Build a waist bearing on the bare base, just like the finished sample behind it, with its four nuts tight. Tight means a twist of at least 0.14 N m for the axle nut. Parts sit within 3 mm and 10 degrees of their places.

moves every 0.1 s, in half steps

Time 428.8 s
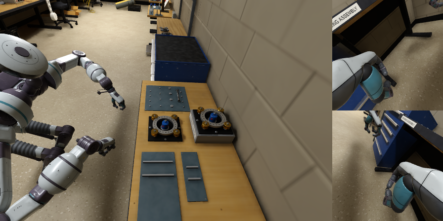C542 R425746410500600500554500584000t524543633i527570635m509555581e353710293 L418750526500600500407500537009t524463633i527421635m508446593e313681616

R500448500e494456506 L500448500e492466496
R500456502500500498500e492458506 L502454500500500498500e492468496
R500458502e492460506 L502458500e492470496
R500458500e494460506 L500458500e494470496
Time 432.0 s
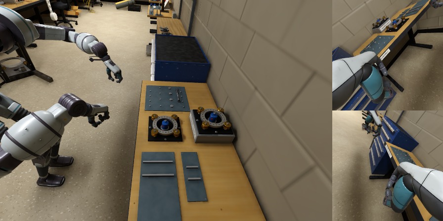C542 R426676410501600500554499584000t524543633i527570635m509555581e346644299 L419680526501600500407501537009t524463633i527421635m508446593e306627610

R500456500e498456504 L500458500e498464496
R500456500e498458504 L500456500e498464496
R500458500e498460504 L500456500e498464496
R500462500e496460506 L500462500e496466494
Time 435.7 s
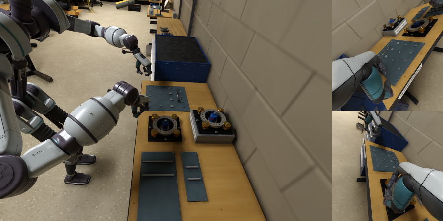C542 R480662417500600500554500584000t524543633i527570635m509555581e399627307 L473666533500600500407500537009t524463633i527421635m508446593e359613614

R504500502500490500500
R508500506500474500500
R513502511500452500500
R517504517500430500500
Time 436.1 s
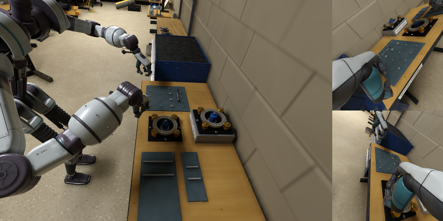C542 R482662418500600500538500592000t524543633i527570635m509555581e402627309 L473666533500600501407500537009t524463633i527421635m508446593e359613614

R523506521500412500500
R527508526500402502500
R529510526500396502500
R528510528498394502500
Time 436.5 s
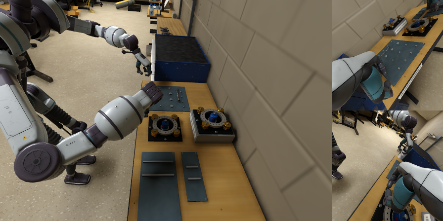C542 R486664422500600501473499596000t524543633i527570635m509555581e418628323 L474666533500600501407500537009t524463633i527421635m508446593e360613614

R526512528498396500500
R526512528498396500500
R527514526496396500500
R527512526496396500500
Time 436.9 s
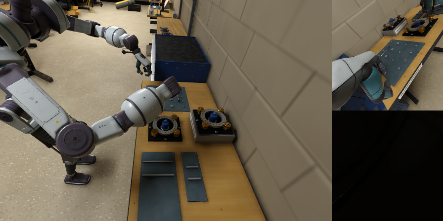C542 R492667428500600503415498553000t524543633i527570635m509555581e437626344 L474666533500600501407500537009t524463633i527421635m508446593e360613614

R524512528494400500500e577444591
R523512525494406500500e576408569
R523512521494410498500e573386558
R523514519496412500500e561392558
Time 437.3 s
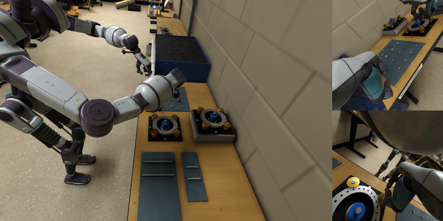C542 R496670433498600501401499487000t524543633i527570635m509555581e451610360 L474666533500600501407500537009t524463633i527421635m508446593e359613614

R517518517498428500500t501502499e543418551
R511520511498452500500e528446536
R506522504498476498500e515468519
R502522500e507482510
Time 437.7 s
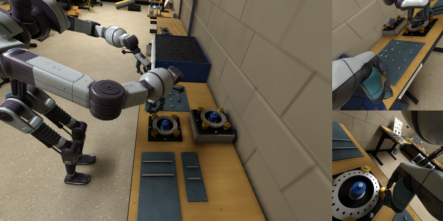C542 R499674435498600500413498451000t525542633i527569635m509555581e458597367 L473666533500600500407500537009t524463633i527421635m508446593e359613614

R502512500500498498500t501504499i501496498e504490504
R500504500
hold
hold
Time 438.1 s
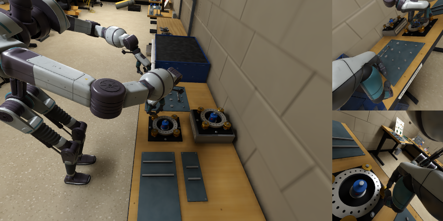C542 R499676435499600500413499450000t525542634i528569635m509555581e458596368 L474666533500600500407500537009t524463633i527421635m508446593e359613614

R496502502494500494500e504482502
R492508502491500487500e508466504
R492508502491500489500e508466504
R494508502494502494500e506478504
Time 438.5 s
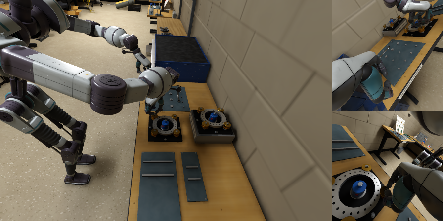C542 R498677435505600495413502450000t525542634i528569635m509555581e459591369 L474666533500600500407500537009t524463633i527421635m508446593e359613614

Re504490502
R500500500
R500500498500500500500
R500500500
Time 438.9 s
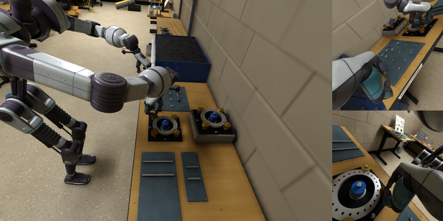C542 R498677435506600494413502451000t525542634i528569635m509555581e460590369 L474666533500600500407500537009t524463633i527421635m508446593e359613614

hold
R498502502498498498500e502490502
R498502500496498494500e504482502
R498504500e504478502
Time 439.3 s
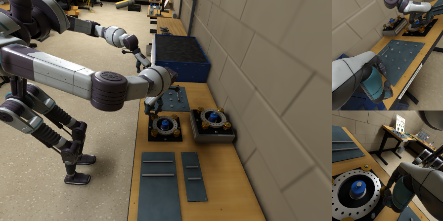C542 R498678435508599492413503450000t525542634i528569635m509555581e460588369 L474666533500600500407500537009t524463633i527421635m508446593e359613614

R500504500e504482506
R500504500e502490504
R500504500500508500500
R502504500500544500500
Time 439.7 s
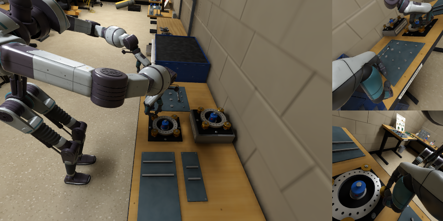C542 R498678436509599492412504452000t525542634i528569635m509555581e461586370 L473666533500600500407500537009t524463633i527421635m508446593e359613614

R506504502502586500500e489526475
R508504500502608500500
R508504500502614500500
R508504496504614500500
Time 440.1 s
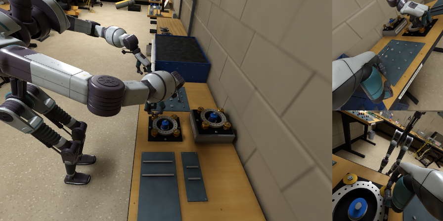C542 R499678436503599487402505517000t525542634i528569635m509555581e458592363 L474666533500600500407500537009t524463633i527421635m508446593e359613614

R508504494508614500500
R506504492510614499500t500504498i500497499e449518389
R504502492512614497500e439508380
R502502492510612493500e433500380
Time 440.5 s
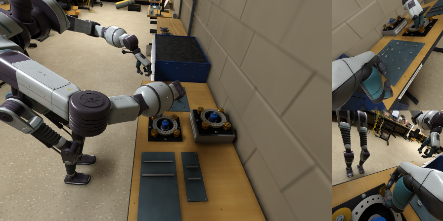C542 R500678436495600492444504583000t524542633i527569635m509555581e449595343 L474666533500600500407500537009t524463633i527421635m508446593e359613614

R502502492510608493500e431494388
R500502494508590492500e443480410
R498502494506572492500e466454438
R498502496504562492500e482426459
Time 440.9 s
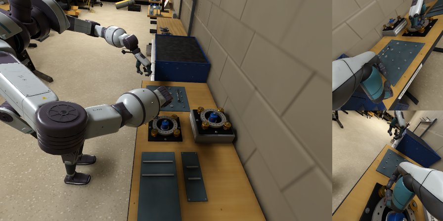C542 R501678435497600497506503600000t524542633i527569635m509555581e439590326 L473666533500600500407500537009t524463633i527421635m508446593e359613614

R498502496504560494500e490426471
R498502496504554496500e495438484
R496502496502550498500
R496502498500548498500e496472494
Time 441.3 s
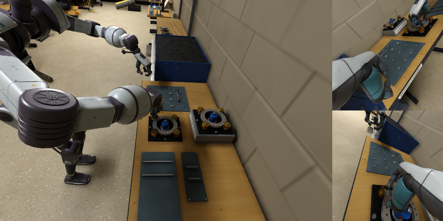C542 R501678434499600499543501590000t524542633i527569636m509555581e438577323 L473666533500600500407500537009t524463633i527421635m508446593e359613614

R496502498500548500500
R496502500500550500500
R496504498500556498500
R496502498500562498500e487550491
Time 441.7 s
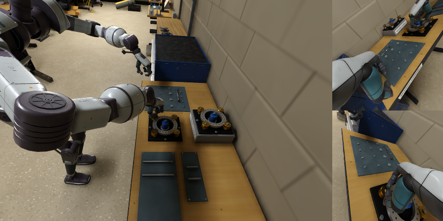C542 R501678434498600499572502569000t524542633i527570636m509555581e436580320 L474666533500600500407500537009t524463633i527421635m508446593e359613614

R498502498500566498500
R498502500500578498500e505550516
R496502500500590498500
R496502500498600498500e533550554
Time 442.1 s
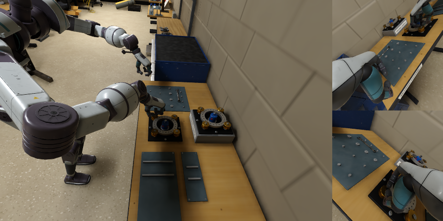C542 R500678433498600501598501522000t524542633i527570636m509555581e436590323 L473666533500600501407500537009t524463633i527421635m508446593e359613614

R496502500498608498500e544548575
R496502502498612498500
R496502502498612500500e548552599
R496502502496586500500
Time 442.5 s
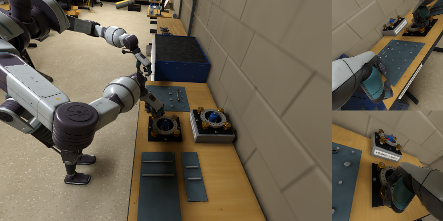C542 R499678433499600502585502448000t524542633i527569636m509555581e444600338 L473666533500600501407500537009t524463633i527421635m508446593e359613614

R498502502494544500500
R500502502
hold
hold
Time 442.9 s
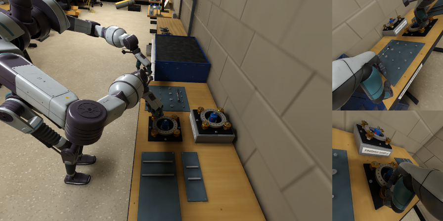C542 R499679433500600500574500432000t524542633i527570636m509555581e447603344 L474666533500600501407500537009t524463633i527421635m508446593e359613614

R500502500500498500500t500502499i500498499
R500502502500494500500t499500500i500501500
R500502502500486500500t500499500
R500500500500480500500i500501500
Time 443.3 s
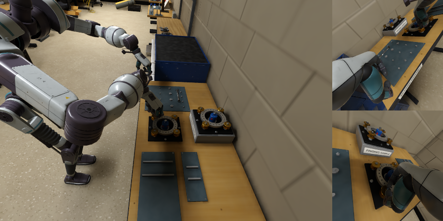C542 R499679433500600500577500436000t524542633i527571636m509555581e446602343 L474666533500600500407500537009t524463633i527421635m508446593e359613614

R500500500500462500500t500498500i500501500e488476467
R502500500500434500500t500497500i500502500
R502500500500410500500t500496500i499504500e464456424
R502500498500394500500t500497500
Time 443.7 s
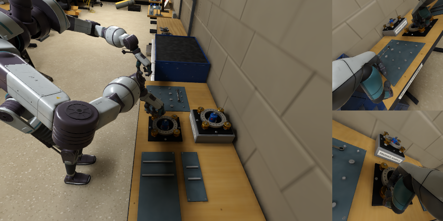C542 R499679433499600499596500473005t524539633i527573636m509555581e442596333 L474666533500600500407500537009t524463633i527421635m508446593e359613614

R504498498502392500500t500499500i499503500m500500501e453450419
R504496498504398500500t500501500i500503499m500499505
R502498500504406502500m500500507e473448454
R502500500504418502500i500501500m500500507
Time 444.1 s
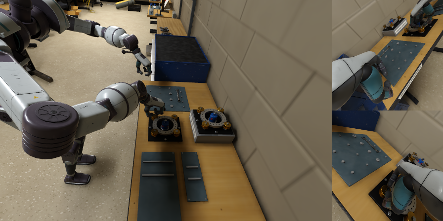C542 R500679433499600498590502544007t524539633i526577635m509554586e436586321 L473666533500600500407500537009t524463633i527421635m508446593e359613614

R504498500504430502500m500500506
R502500500504436502500m500500505e512440505
R502498502504440502500e523426519
R506496500502448500500
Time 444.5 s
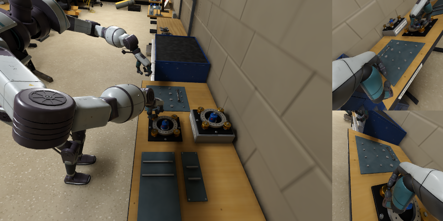C542 R500679434500600499560501580006t524539633i526577636m509554592e438575322 L474666533500600501407500537009t524463633i527421635m508446593e359613614

R506496500502456500500
R502502502502458502500
R502500502500456502500e500542502
R502500502500454502500
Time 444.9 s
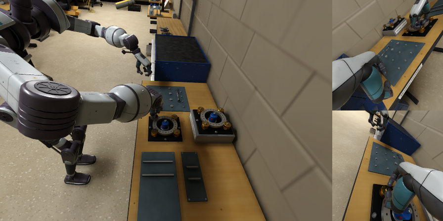C542 R501679434500600499532501595007t524539633i526577636m509555593e440574324 L474666533500600500407500537009t524463633i527421635m508446593e359613614

R500502500500446502500
R500498502500438500500
R500500506500432500500e522540535
R500500506500418502500
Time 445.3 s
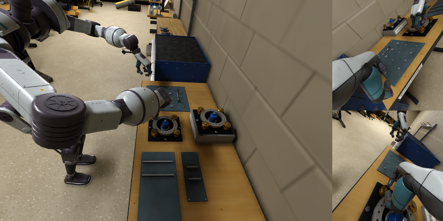C542 R501679434501600500490500600007t524539633i526577636m509555593e441584328 L474666533500600501407500537009t524463633i527421635m508446593e359613614

R500502504498402502500e547528579
R500502504498392502500
R500500506498386502500e559506612
R496504504496384502500
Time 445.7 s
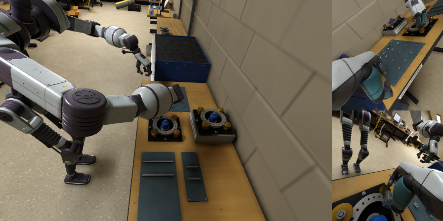C542 R500679435500600502426499567007t524539633i526577636m509555593e451590345 L474666533500600501407500537009t524463633i527421635m508446593e360613614

R498500502494382500500e551486613
R496500502494382500500
R496498500494384498500e537476592
R498500500494412500500
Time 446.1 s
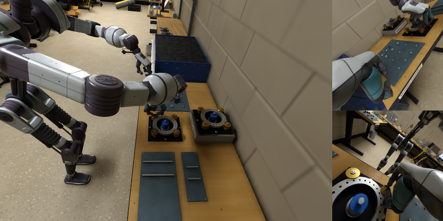C542 R499679436499600503400499491007t524539633i526577636m509555593e459587364 L474666533500600501407500537009t524463633i527421635m508446593e359613614

R500498498494456500500
hold
R502500496
hold
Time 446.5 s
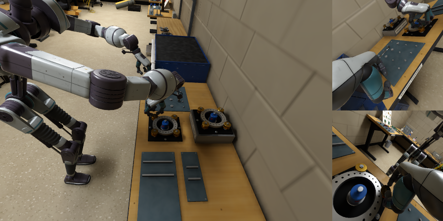C542 R499679435499600501404499472007t524539633i526577636m509555593e460586368 L474666533500600501407500537009t524463633i527421635m508446593e359613614

hold
Rt500502501i500498500
Rt500505501i500495500
hold
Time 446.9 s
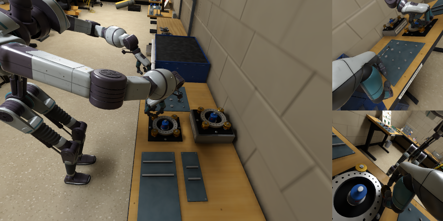C542 R499679435499600500404499472004t524541633i526575636m509555593e460586368 L474666533500600500407500537009t524463633i527421635m508446593e359613614

Rt501504500i501495500
Rt501503500i501495500
Rt500500499i500498499
Rt500502498i500497498m500500498
Rm500500496
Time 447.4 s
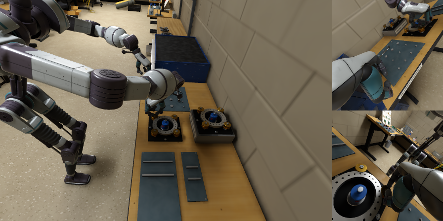C542 R499679435499600500404499472000t524544633i527572636m509555592e460586368 L473666533500600500407500537009t524463633i527421635m508446593e359613614

R502502500500510500500t501504498i501495498
R502500500500550498500m500500496e492506471
R502500500500592498500
R504502500500614500500t500504499i501494498m500500497e469516418
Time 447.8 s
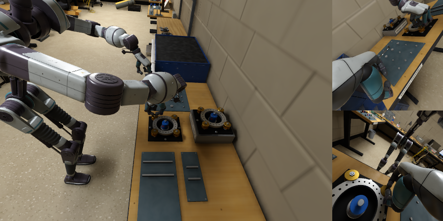C542 R499679436500600499401501514000t524544633i527571636m509555587e458587362 L474666533500600500407500537009t524463633i527421635m508446593e359613614

R504502498502618500500i501494497m500500497
R504502498504618500500t500506498m500500497e452506393
R504502498504618498500
R504502498504616498500t501507497i501493496m500500497e442490392
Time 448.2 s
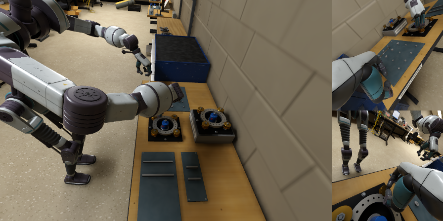C542 R500679435500600497444502583000t524544633i527571636m509555584e450588343 L474666533500600500407500537009t524463633i527421635m508446593e359613614

R504502496504612498500
R502502498506596498500e454474423
R500500498506578498500t501508497i502491496m500501498
R500502498504570498500
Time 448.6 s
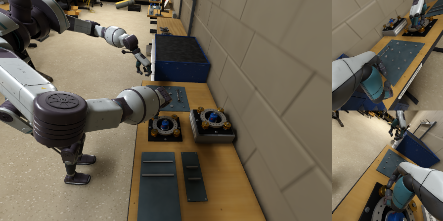C542 R501679435499600499505501600000t524543633i527570636m509555581e441583327 L473666533500600500407500537009t524463633i527421635m508446593e359613614

R500502498502562498500m500501497e489444479
R500502498502552498500e500432494
R500502500502546500500
R498504500502544500500e498470496
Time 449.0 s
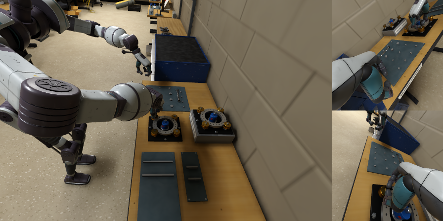C542 R501678434499600499541501591000t525543634i528570636m509556579e440571325 L473666533500600500407500537009t524463633i527421635m508446593e359613614

R498504500500542500500e491504487
R498504500500544500500
R498504500500548498500
R498504500500554498500
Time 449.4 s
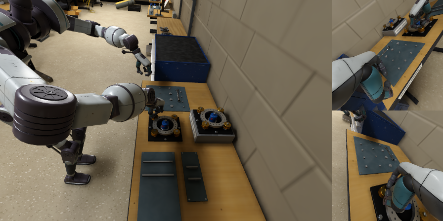C542 R501678434499600499568501573000t524543634i528570636m509556579e438574322 L474666533500600500407500537009t524463633i527421635m508446593e359613614

R498504500500558498500
R498504500500560498500e492550500
R498504500500574498500
R498504500498588498500e516552531
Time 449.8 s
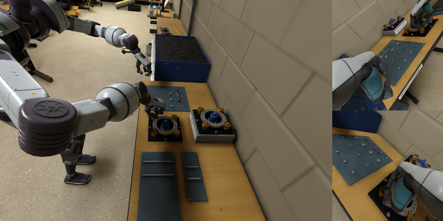C542 R501678433499600500594501533000t524543634i528570636m509556579e436584321 L473666533500600501407500537009t524463633i527421635m508446593e359613614

R496504500498602498500e533552552
R496504502498610498500
R498504502498616500500e551554591
R498504502498618500500
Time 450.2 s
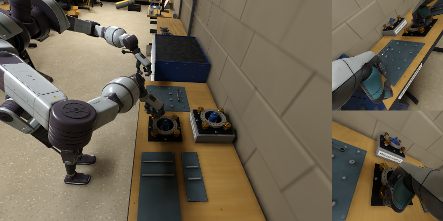C542 R499678433499600502590501457000t524543634i528569636m509556579e443595333 L473666533500600501407500537009t524463633i527421635m508446593e359613614

R498504504496588500500e539540584
R500504504494544500500
hold
hold
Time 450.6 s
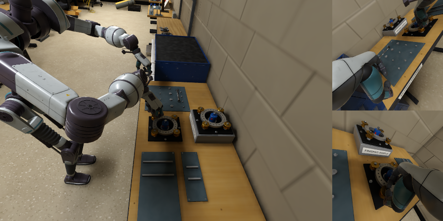C542 R499679433500600500574500432000t523543634i528570636m509556579e448600344 L473666533500600501407500537009t524463633i527421635m508446593e360613614

Ri501493495
R502502500500496502500t501504498i500497498
R502502500500492502500t500499500i501500500
R500502500498484500500i500501500
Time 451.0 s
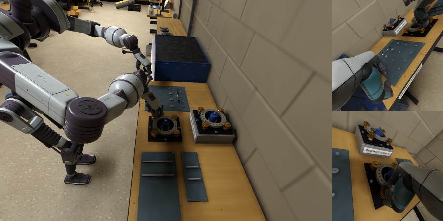C542 R499679433500600500576500435000t523543633i528570636m509556579e448600343 L474666533500600500407500537009t524463633i527421635m508446593e359613614

R500502502498474500500
R500500500500450502500t500498500i499502500e482476459
R502500500500424502500t500497500i500502500
R502500498500402500500t500495500i500506500m500500501e459454419
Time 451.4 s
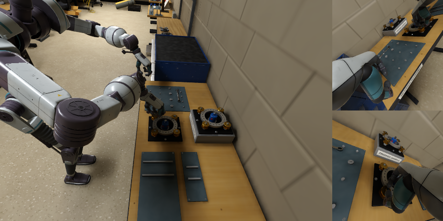C542 R500679433499600498596500471004t523540634i527572636m509556579e445596336 L474666533500600500407500537009t524463633i527421635m508446593e359613614

R502500498502390500500t501497500m500499507
R504496498504394500500t501500500i499504500e454450425
R502500498504400502500m500500507
R502500500504412502500m500500507e480450465
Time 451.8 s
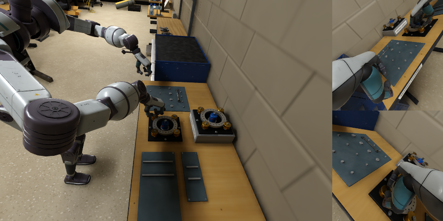C542 R500679433500600498590501543007t524539634i527577636m509555586e437586323 L473666533500600500407500537009t524463633i527421635m508446593e359613614

R504500500504428500500m500500506
R504498502504440500500m500499505
R502498500502444502500e513444511
R502498502502446502500e523430523
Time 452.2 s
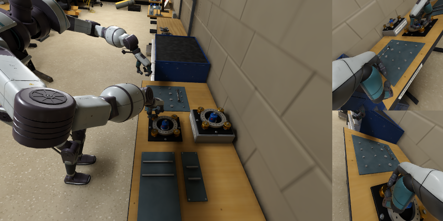C542 R500679434500600498564501577006t524539634i526577636m509554592e437576321 L474666533500600500407500537009t524463633i527421635m508446593e359613614

R504498500502452502500e526430532
R504500500502456502500e519466523
R504500502500460502500e504514504
R500502502500460502500
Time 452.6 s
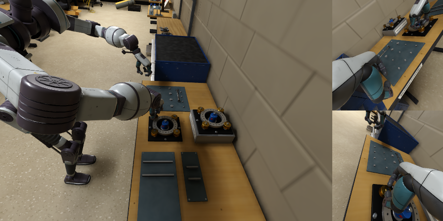C542 R501679434500600499537501593006t524539634i526577636m509554592e441569325 L473666533500600500407500537009t524463633i527421635m508446593e359613614

R500498500500458502500
R502500502500450502500
R500502504500440502500
R500500506502432502500e516548529
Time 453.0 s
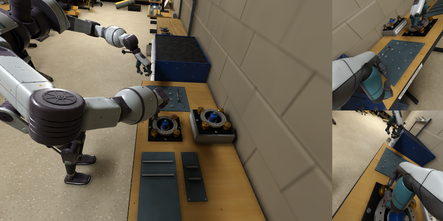C542 R501679434500600499500501600006t524539634i526577636m509554592e441580326 L473666533500600501407500537009t524463633i527421635m508446593e359613614

R500500504500424502500
R500500504498408500500e542532569
R500502504498394500500e553524591
R500502504498386502500
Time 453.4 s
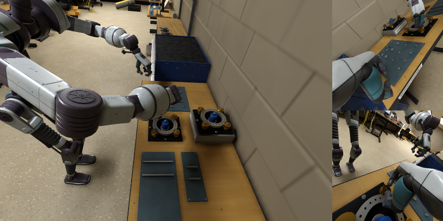C542 R500679435501600501438500578006t524539634i526577636m509554592e448587338 L474666533500600501407500537009t524463633i527421635m508446593e359613614

R498500504496384502500e557502614
R496502504494384502500
R496500502494384500500e546484607
R496500500494384500500
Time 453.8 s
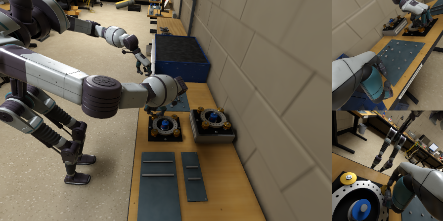C542 R499679436500600502400500507006t524539634i526577636m509554592e457587359 L474666533500600501407500537009t524463633i527421635m508446593e360613614

R496500498494400500500e526476576
R498500500494442500500
hold
hold
